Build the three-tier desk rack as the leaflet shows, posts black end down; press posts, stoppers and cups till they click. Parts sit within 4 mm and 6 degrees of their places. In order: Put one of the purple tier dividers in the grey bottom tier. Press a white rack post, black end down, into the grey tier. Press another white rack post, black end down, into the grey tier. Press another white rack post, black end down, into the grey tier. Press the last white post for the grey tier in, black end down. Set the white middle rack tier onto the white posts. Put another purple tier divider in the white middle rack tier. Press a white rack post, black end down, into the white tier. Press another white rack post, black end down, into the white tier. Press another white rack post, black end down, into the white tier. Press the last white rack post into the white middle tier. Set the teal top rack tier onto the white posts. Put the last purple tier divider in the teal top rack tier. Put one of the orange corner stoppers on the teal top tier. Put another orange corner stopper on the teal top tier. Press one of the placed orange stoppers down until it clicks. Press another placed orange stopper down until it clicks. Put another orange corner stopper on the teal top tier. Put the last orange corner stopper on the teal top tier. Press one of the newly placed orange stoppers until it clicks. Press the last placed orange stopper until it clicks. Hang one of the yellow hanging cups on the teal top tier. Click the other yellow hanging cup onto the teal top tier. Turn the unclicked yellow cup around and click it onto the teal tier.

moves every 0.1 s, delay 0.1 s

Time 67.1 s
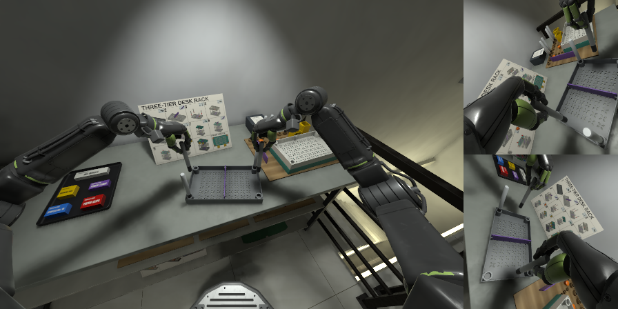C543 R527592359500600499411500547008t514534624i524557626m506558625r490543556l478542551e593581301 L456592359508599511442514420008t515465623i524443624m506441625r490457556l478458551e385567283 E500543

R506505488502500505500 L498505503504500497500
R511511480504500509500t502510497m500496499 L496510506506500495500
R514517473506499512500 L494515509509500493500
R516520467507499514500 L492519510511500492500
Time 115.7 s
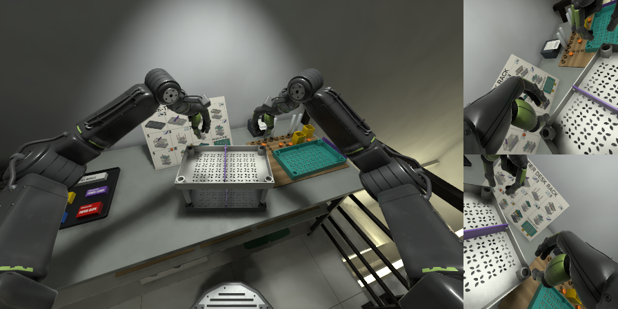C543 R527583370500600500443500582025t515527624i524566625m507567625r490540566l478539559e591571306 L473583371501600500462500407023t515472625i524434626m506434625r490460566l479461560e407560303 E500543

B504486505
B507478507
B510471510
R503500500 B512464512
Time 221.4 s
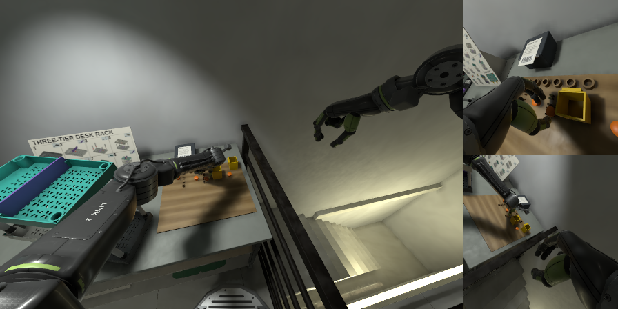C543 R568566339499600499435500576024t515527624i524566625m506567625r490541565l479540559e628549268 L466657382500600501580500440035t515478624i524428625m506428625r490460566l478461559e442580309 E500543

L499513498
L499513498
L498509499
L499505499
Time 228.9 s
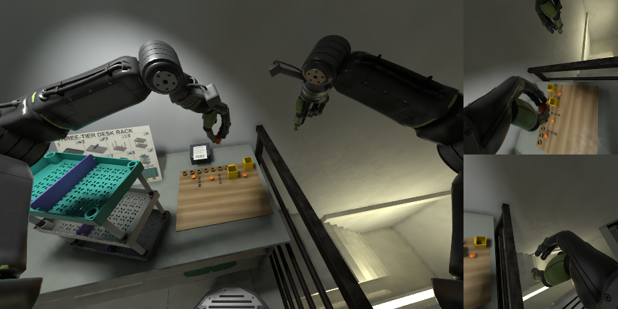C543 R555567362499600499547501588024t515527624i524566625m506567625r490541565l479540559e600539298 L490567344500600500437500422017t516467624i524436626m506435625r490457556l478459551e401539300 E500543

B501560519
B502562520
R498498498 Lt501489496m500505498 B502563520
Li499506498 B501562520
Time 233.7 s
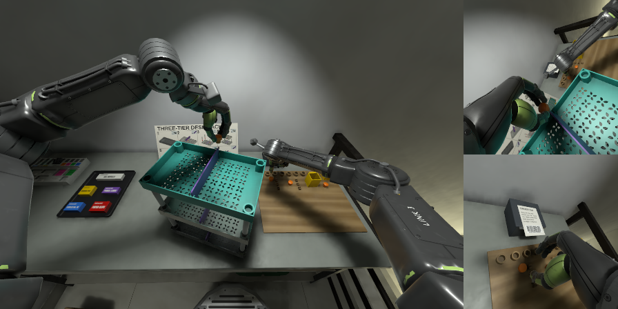C543 R554648383499600500567501575035t515522624i524572625m506572625r490541565l479540559e584578306 L490567344500600500437500422016t516467623i524437625m506435626r490457556l478459551e405539300 E500543

R500517498
R500507498
hold
hold
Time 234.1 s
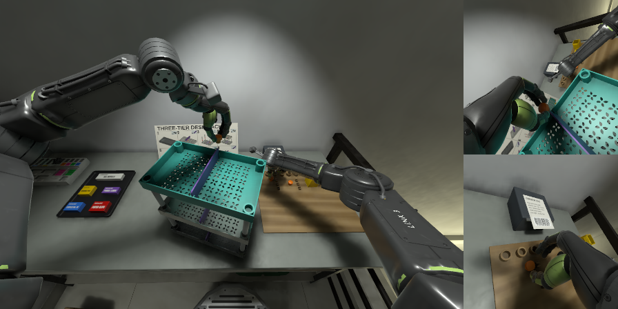C543 R554656383499600500567501574035t515522624i524572625m506572625r490541565l479540559e582580306 L490567343500600500437500422016t516467623i524437625m506435626r490457556l478459551e405539300 E500543

hold
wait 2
R501498500
hold
hold
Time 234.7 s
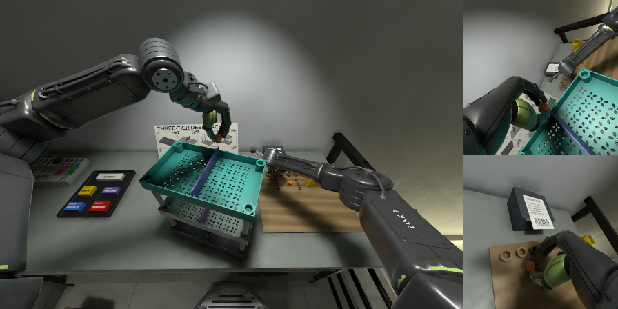C543 R554655383499600500567501574035t515522624i524572625m506572625r490541565l479540559e582580306 L490567344500600500437500422016t516467623i524437625m506435626r490457556l478459551e405539300 E500543

hold
R499502498
R498505498
R499509498
R499511498501501499500
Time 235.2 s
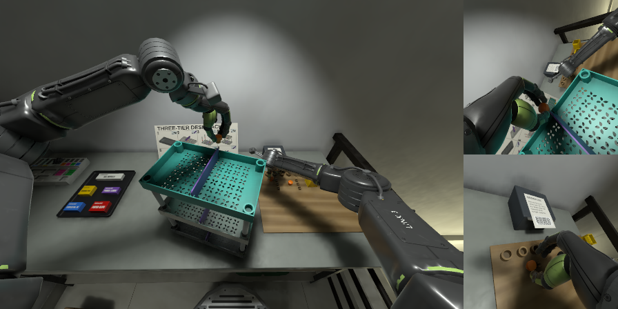C543 R553658383499600500567501574035t515522624i524572625m506572625r490541565l479540559e581582306 L490567344500600500437500422016t516467623i524437625m506435626r490457556l478459551e405539300 E500543

R499513497
R498512498
R500509499
R500506498
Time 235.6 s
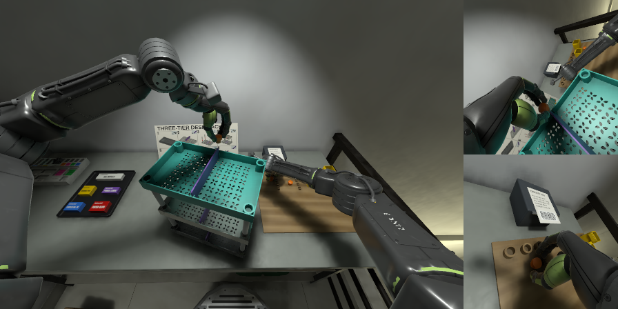C543 R553663383500600500567500574035t515522624i524572625m506572625r490541565l479540559e578585305 L490567344500600500437500422016t516467623i524437625m506435626r490457556l478459551e405539300 E500543

hold
hold
hold
Rt500505500i500489500m500490500
hold
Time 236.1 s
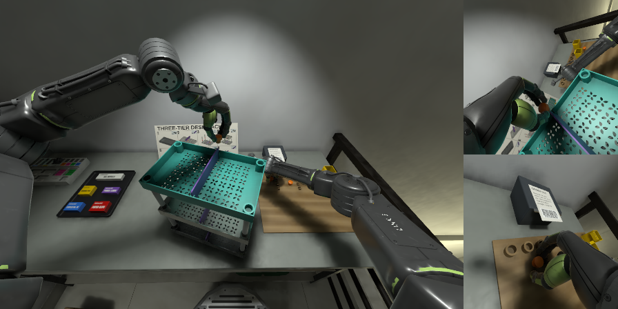C543 R553664382500600500567500574032t515522624i524570626m506570625r490541565l479540559e578585305 L490567344500600500437500422016t516467623i524437625m506435626r490457556l478459551e405539300 E500543

Rt500505500i500494500m500495500
Rt500504500i500497500m500497500
Rt500504500
Rt500505500
R500496499t500506499i499496499m500498499
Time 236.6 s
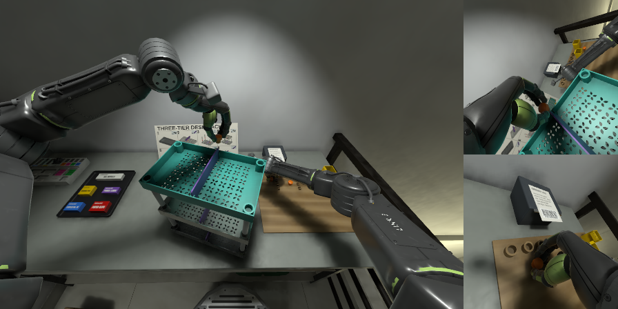C543 R553664382500600501567500574019t515528625i524562626m506563625r490541565l479540559e578585305 L490567344500600500437500422016t516467623i524437625m506435626r490457556l478459551e405539300 E500543

R500492499t501515495i498492497m500493497r500500498l500500498
R501484500t502519493i498489496m500491496r500500497
R501473500t501514495i499492497m500493497l501500497e508485503
R501462499500497501500t501512497i499493498r500500497e515479503 L499499499
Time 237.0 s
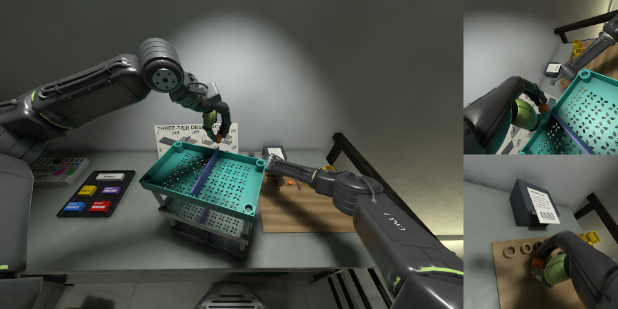C543 R553659383500600501567500574016t515530624i524561625m506562625r490541563l479540558e581582306 L490567344500600499437500422016t516467623i524437625m506435626r490457556l478459551e405539300 E500543

R499454498500493500500m500494498r500500497l501501498e519476501 L497500498501502500500
R498450498499489500500t501512497i499494498l500500498e520475499 L495500497500503500500
R496448499499485500500t501512497r500500497l500500498e519476498 L493499497500504500500
R496447498500483500500t501511497m499495498l500500498e520475496 L492499497500505500500
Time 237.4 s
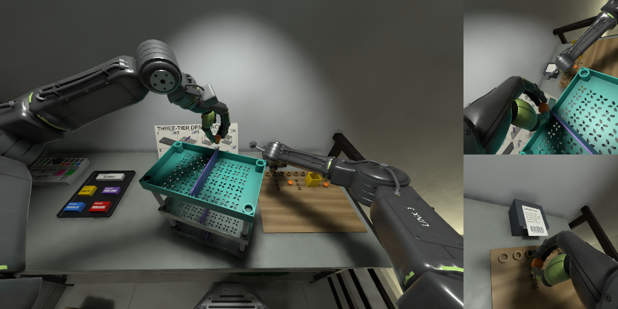C543 R552640383500600500558500582017t515529624i524561625m507562625r490541560l479540555e590571305 L489567343500600500435500424016t516467623i524437625m506435626r490457556l478459551e403540299 E500543

R496446497500482500500i499495498r500501497l500501498e520472495 L492500497500505500500
R496445497500481501500t501510497l500501498 L492499497500505500500
R495445496500481500500l500501498 L492499497500505500500
R495444496500481500500t501511497r499501499 L492498496500505500500
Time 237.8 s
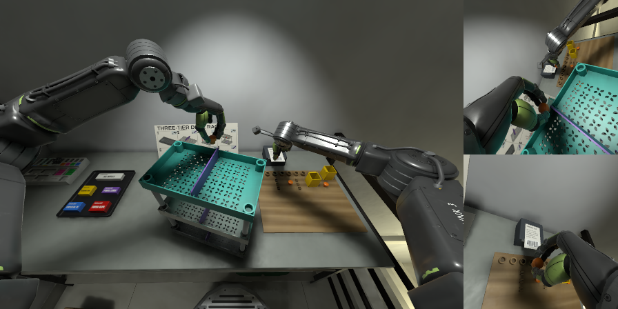C543 R551616382499600501533500594017t515529624i524561625m506562625r490541557l479541552e599559303 L485567342500600500429500430016t516467623i524437625m506435626r490457556l478459551e400541297 E500543

R496446496499481500500t501512497i499494499l500501499 L491499497500505500500
R497451497499481500500t501513496i499493498m500494497r499501499e507477495 L492500498500506500500
R496458498500481500500t501514496i499492498m500493497r500501499 L492500498500505500500
R495464498500481500500 L491499497500505500500
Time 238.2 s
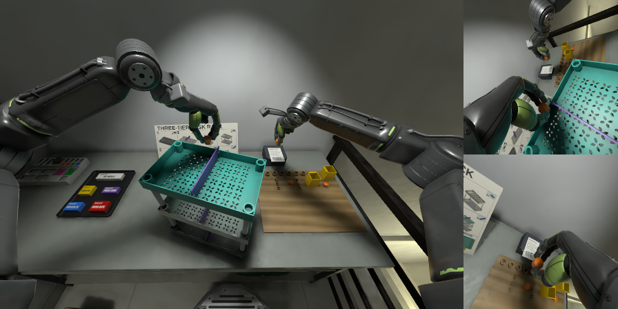C543 R549594381500600500504500600016t515530624i524561625m506562625r490542556l478542551e603550300 L482567342500600500423500436016t516467623i524437625m506435626r490457556l478459551e398543296 E500543

R494471497500481501500t501513497 L491499497500505500500
R495475497500482501500t501512497i498493498m500494498 L492499497500505500500t502488496m501506497
R496476497500482500500i498494498 L492500498500505500500
R496476497500481500500t501512497m500495498 L492500498500505500500
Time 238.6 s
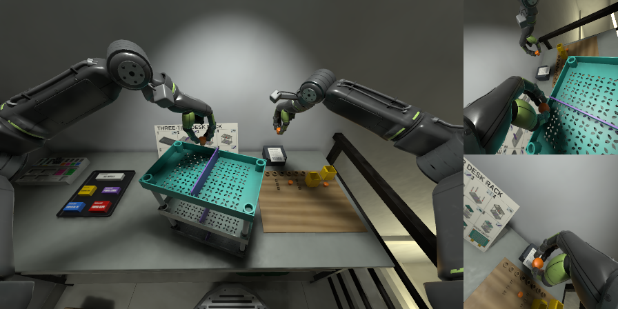C543 R546582380499600500477500597017t515529624i524560625m506561625r490543556l478542551e604547299 L478567341500600500419500442016t517467623i524437625m506435625r490457556l478459551e395545294 E500543

R496477497500481500500t501511497 L492500497500505500500t501486496i498507498m500506498
R495477497500481500500t501510497i499495498 L492500497500505500500
R495477496500482500500 L492500497500505500500
R496481497500485500500 L493500497500504500500
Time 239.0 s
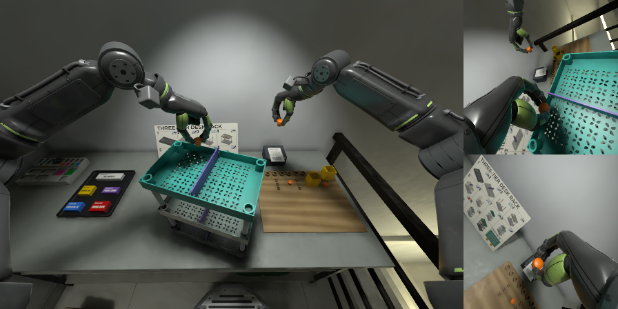C543 R544572379499600500450500587017t515529624i523561625m506561625r490543556l478542551e602545300 L475567340500600500415500448016t517467624i523436625m507435625r490457556l478459551e393546292 E500543

R498487498500490500500t501512497 L495500497
R499492499500494500500t502513497i499493499m500494498 L498500498500501500500
Rt502514496i499493498 L500499498
hold
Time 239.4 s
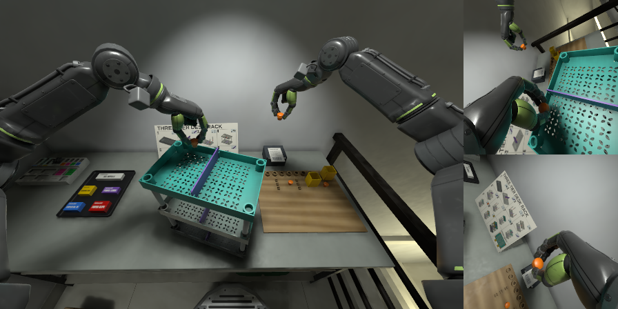C543 R543567378499600499438500579017t515529624i524561626m506561625r490543556l478542551e600544301 L473568340501600500413500451016t517467624i523436625m507435625r490457556l478459551e392547291 E500543

Rt501512497 Lt501488496i499507498m500505498
Rt501511497i499494498m500495498
Rt501510498
Ri499495499
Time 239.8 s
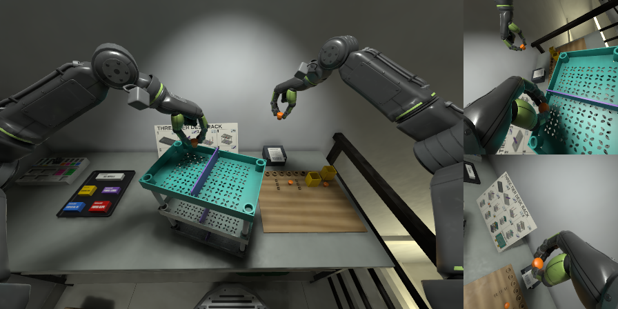C543 R543567378499600499438500579017t515529624i524561625m506561625r490543556l478542551e600544301 L473568340501600500413500451016t517467624i523436625m507435625r490457556l478459551e392547291 E500543

hold
R501500498t501510497
Rt500508498i499496499m500496499
Rt500507498
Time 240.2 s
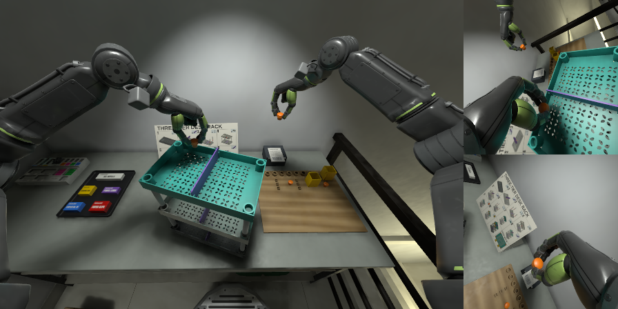C543 R544568378499600499439500579017t515529624i524561626m506561625r490543556l478542551e601544301 L473568340501600500413500451016t517467624i523436625m507435625r490457556l478459551e392547291 E500543

Rt500506499m500497499r500500501
Ri500497499l501499501
Rt501506499r500500502 B497506496
Rt501505499l501499502 B492515489
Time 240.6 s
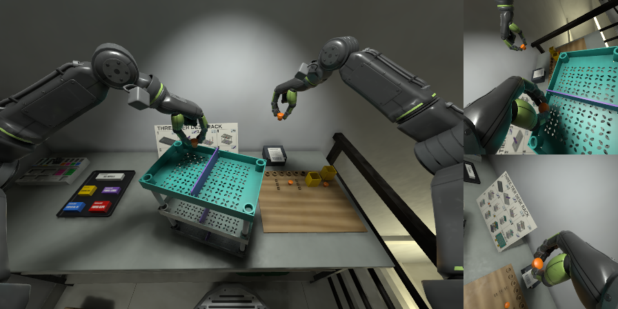C543 R544568378499600499439500579018t515529625i524561626m506562625r490543557l478541552e600544300 L473568340501600500413500451016t517467624i523436625m507435625r490457556l478459551e392547291 E500543

Rm500498499r500499502 B486526481
Ri499498499r500499502l500500502 B481536474
Rt500504499 B477544469
Rt500505499r500500501 B474550464
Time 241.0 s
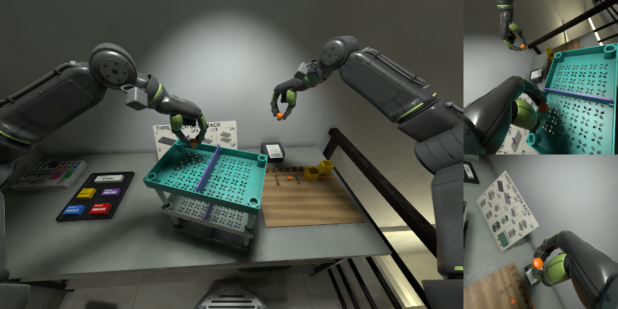C544 R543568377499600499439500579018t516528625i524561626m507562625r490542559l479541554e598544297 L472567339500600500413500451016t517467624i523436625m507435625r490457556l478459551e388547290 E500543

R499499500t500506498i500497499 B472555461
Rt500508498i500496499m499496498r500500499l500500499 B472558459
B472557459
Rt501510498i499495499m500495498r500501498l500500498 B472555460
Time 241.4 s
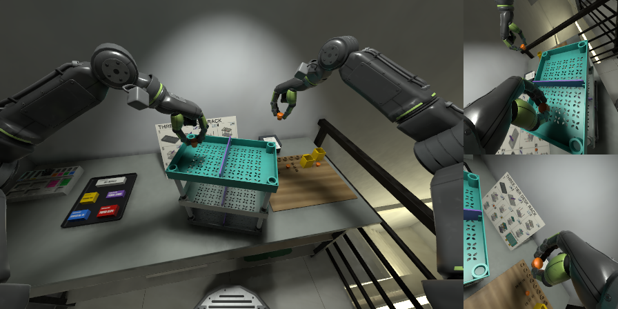C543 R544567378499600500439500579017t515529624i524561625m506562625r490542559l478541554e599544298 L473567340501600500413500451016t517467624i523436625m507435625r490457556l478459551e390547292 E500543

Rt501511497m500495498r500501498l500501498 B474551463
Rr500501498 B478544468
Rt501510497 B481536474
Lt500487495 B486527481
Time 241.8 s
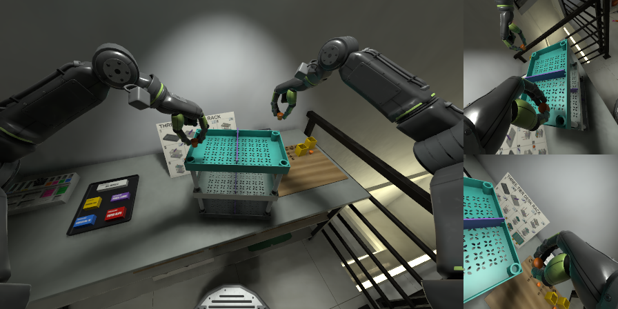C543 R544567379500600500439500579017t515529624i524561626m506562625r490543557l478542552e601544300 L474567340501600500413501451016t517467624i523436625m507435625r490457556l478459551e393547293 E500543

Rt501508498m500496498r499500499 B491517488
hold
Lt501486496m500506498
Rm500496499 Lt502485495i499508498m500507498
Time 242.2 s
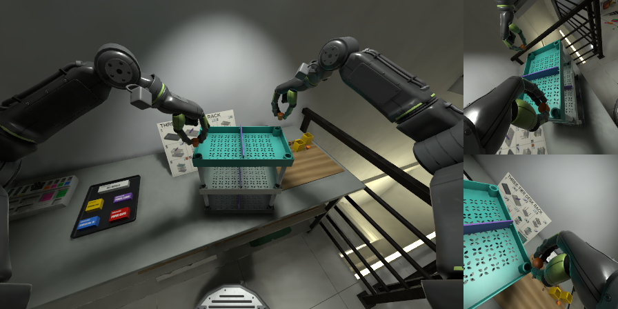C543 R545567379500600500439500579017t516529624i524561626m506562625r489543556l478542551e602544302 L474568340501600500413500451016t516467623i523436625m507435625r490457556l478459551e394547293 E500543

Rt501509498l501500499
hold
hold
hold
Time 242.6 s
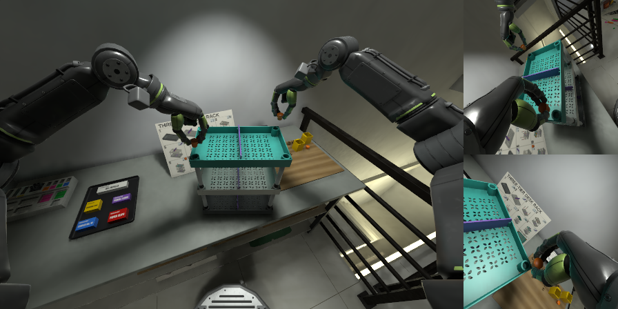C543 R544568378499600499438500579017t516529624i524561626m506562625r489543556l478542551e600544301 L473568340500600500413500451016t516467623i524436625m507435625r490457556l478459551e392547291 E500543

hold
Rt501508498 Lt501486496i498507498m500506498
hold
Ri499496498l500500501
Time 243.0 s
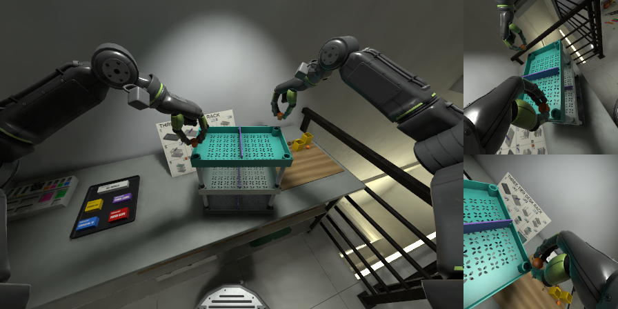C543 R544567378499600499439500579017t516529624i524561626m506562625r489543556l478542551e601544301 L473568340501600500413500451016t516467623i524436625m507435625r490457556l478459551e392547291 E500543

R500500498502500501500t500507498 L499500498501500499500
R500501497504500503500i499496499r500500501 L498502497502500497500t501488496i499507498
R501504497507500506500t501509498 L498504497503500494500i499506498m500505498
R502506498509500508500t501512497i499494499m500495498 L498507498504500492500
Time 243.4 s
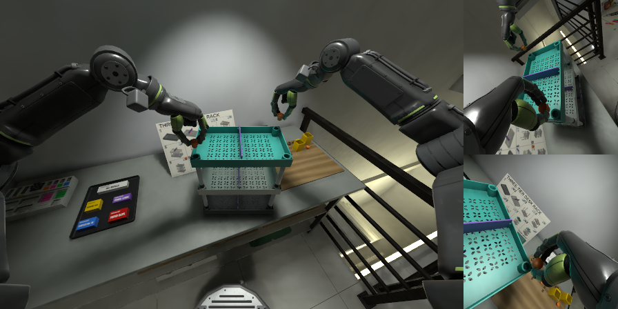C543 R544568378496600503439495579017t515529624i524561625m506561625r489543557l478542551e604547299 L473569339504600501413504451016t516467624i523436625m507435625r490457556l478459551e390549289 E500543

R502509498510499509500r500501499 L497509498505500491500t501489496
R502510497511499510500t501511497 L497511498506500490500
R501510497511500510500t501510498i499495498l500500499 L497510497506500490500t501488496i499507498
R501508497510500509500t501509498 L497508497505500492500t502486496m499506498
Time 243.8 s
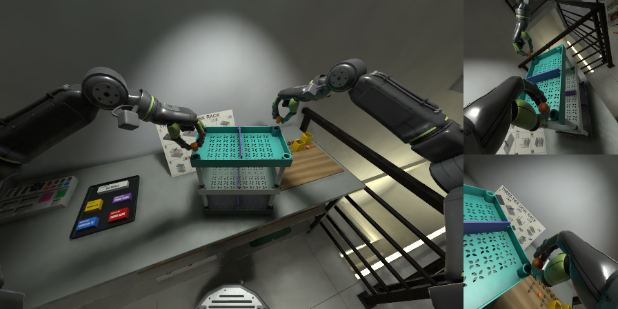C543 R544572378483597519440474576017t516529624i524560626m506561625r490543556l478542551e612555292 L473573339517598509415520452017t516467623i523436625m507435625r490457556l478459551e384556282 E500543

R501505497507500506500t501508498i499496498m500496498 L498505498503500494500t502485495i499508498m499507498
R501504498504500504500l501500500 L499503499502500496500
Ri499496499
Rt501510498 L499500499
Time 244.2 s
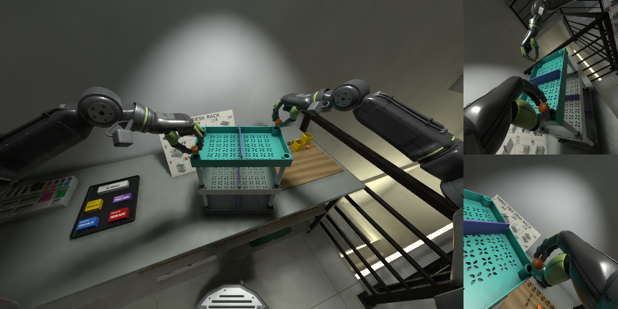C543 R544575378474593527443463573017t516529624i524560625m506561625r490543556l478542551e615558289 L472575339525596514417529453016t517467623i524436625m506435626r490457556l478459551e382558279 E500543

Rt501511497i499495499m500495498 Lt501487496
hold
R500499498 L500500498
R499503498501499501500t500510497 L499504497502499500500t501488496i498507498m500506498
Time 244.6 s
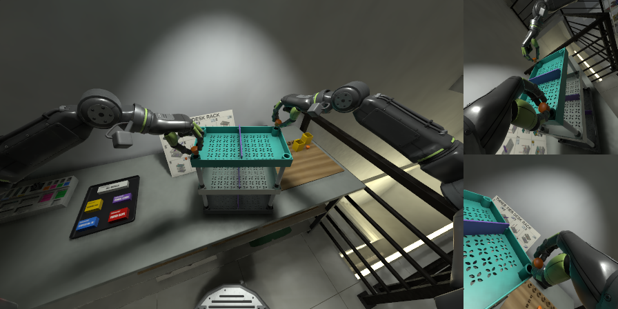C543 R544575378474593527443463573017t516529624i524561626m507562625r490543556l478542551e615558289 L472575339525596514417529453016t517467623i524436625m506435626r490457556l478459551e381558279 E500543

R499507498502499502500 L499507496503499499500m500505498
R499506498t500509498 L499507497502499499500
R500503497t501509498 L499504498i499506498
R501502497 L498502498
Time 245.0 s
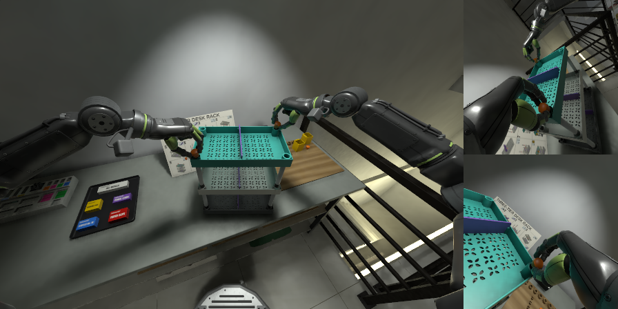C543 R544577378472592529443460572017t515529624i524560626m507561625r490543556l478542551e616560288 L472578339526595517418531453016t517467624i523436625m506435625r490457556l478459551e380559277 E500543

R502501496m499496499 L497501498
R502500496 L497500497
R501499496499500499500 L498499497500500502500
R499499499493500495500 L501499499496500508500t500487496i499508498m500506498
